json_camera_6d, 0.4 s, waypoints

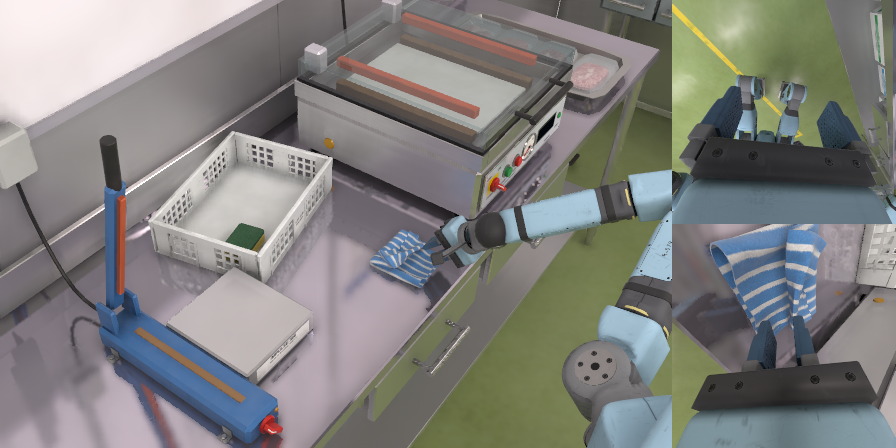R 221 56 1708, -57 25 78, -56 -81 -16, 24. L -39 491 1015, -1 75 66, -15 -66 74, 94. Camera 2071, 1 -75 -66
{"right": {"position": [0.221, 0.056, 1.708], "rotation": [-0.593, 0.533, -0.604, -0.565, -0.810, -0.160], "gripper": 0.024}, "left": {"position": [-0.039, 0.491, 1.015], "rotation": [-0.989, 0.091, -0.115, -0.146, -0.656, 0.740], "gripper": 0.094}}

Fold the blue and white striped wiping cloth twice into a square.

{"right": {"position": [0.227, 0.057, 1.702], "rotation": [-0.592, 0.533, -0.605, -0.566, -0.809, -0.160], "gripper": 0.024}, "left": {"position": [-0.039, 0.491, 1.015], "rotation": [-0.989, 0.091, -0.115, -0.146, -0.656, 0.740], "gripper": 0.094}}
